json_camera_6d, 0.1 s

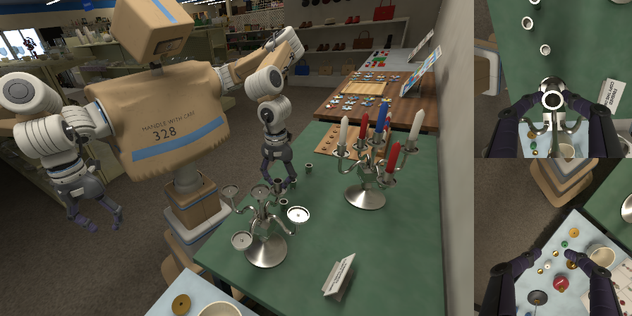R -310 159 532, 13 84 53, 99 -11 -6, 36, tips 0 -27 146, 0 26 146. L 127 77 706, 13 84 52, 82 21 -53, 25, tips 0 20 146, 0 -21 146. Base. Camera 637, -12 -84 -53
{"right": {"position": [-0.310, 0.159, 0.532], "rotation": [-0.012, -0.528, 0.849, 0.992, -0.115, -0.058], "gripper": 0.036, "thumb": [0.000, -0.027, 0.146], "index": [0.000, 0.026, 0.146]}, "left": {"position": [0.127, 0.077, 0.706], "rotation": [0.558, -0.501, 0.662, 0.820, 0.205, -0.535], "gripper": 0.025, "thumb": [0.000, 0.020, 0.146], "index": [0.000, -0.021, 0.146]}, "base": [0.000, 0.000, 0.000]}

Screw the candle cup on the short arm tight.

{"right": {"position": [-0.310, 0.159, 0.532], "rotation": [-0.012, -0.528, 0.849, 0.992, -0.114, -0.058], "gripper": 0.036, "thumb": [0.000, -0.027, 0.146], "index": [0.000, 0.027, 0.146]}, "left": {"position": [0.127, 0.077, 0.706], "rotation": [0.558, -0.501, 0.662, 0.819, 0.206, -0.535], "gripper": 0.009, "thumb": [0.000, -0.001, 0.136], "index": [0.000, 0.009, 0.132]}, "base": [0.000, 0.000, 0.000]}
